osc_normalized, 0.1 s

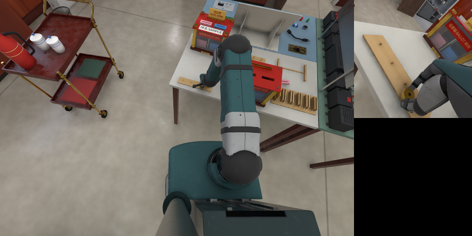R 645 -2 823, 0 -2 -100, 100 0 0, 11, tips 15 27 124, 15 62 126, 7 44 67. Base. Head 0 66. Camera -1 173 1716, 41 0 -91, 0 -100 0

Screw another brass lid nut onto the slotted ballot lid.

[0.000, 0.000, 0.050, 0.000, 0.000, 0.000, 1.00, 0.000, 0.000, 0.000, 0.000, 0.000, 0.000, 0.000, 0.000, 0.000, 0.000, 0.000, 0.000, 0.000, 0.000]
